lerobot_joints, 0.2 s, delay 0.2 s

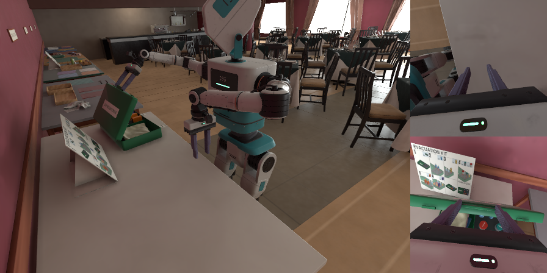R joints 93 102 -79 85 107 -59 -25, 471 -638 1129, 75 6 -65, 8 -100 0, 100. L joints 101 39 -100 119 -84 83 -12, 377 133 977, 0 0 -100, 100 -1 0, 50. Torso joints 400. Base. Camera 820 817 1500, -49 -73 -48, -82 58 -3
{"right_j1.pos": 93.2, "right_j2.pos": 102.2, "right_j3.pos": -78.7, "right_j4.pos": 85.2, "right_j5.pos": 107.3, "right_j6.pos": -58.7, "right_j7.pos": -24.9, "right_grip.pos": 78, "left_j1.pos": 100.7, "left_j2.pos": 39.4, "left_j3.pos": -99.7, "left_j4.pos": 119.0, "left_j5.pos": -84.1, "left_j6.pos": 83.4, "left_j7.pos": -12.3, "left_grip.pos": 39, "t1.pos": 399.5, "forward.pos": 0.0, "left.pos": 0.0, "turn_left.pos": 0.0}

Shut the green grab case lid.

{"right_j1.pos": 93.7, "right_j2.pos": 103.6, "right_j3.pos": -79.3, "right_j4.pos": 86.3, "right_j5.pos": 107.7, "right_j6.pos": -59.2, "right_j7.pos": -24.8, "right_grip.pos": 75, "left_j1.pos": 100.7, "left_j2.pos": 39.5, "left_j3.pos": -99.8, "left_j4.pos": 119.2, "left_j5.pos": -84.2, "left_j6.pos": 83.3, "left_j7.pos": -12.2, "left_grip.pos": 39, "t1.pos": 400.0, "forward.pos": 0.0, "left.pos": 0.0, "turn_left.pos": 0.0}
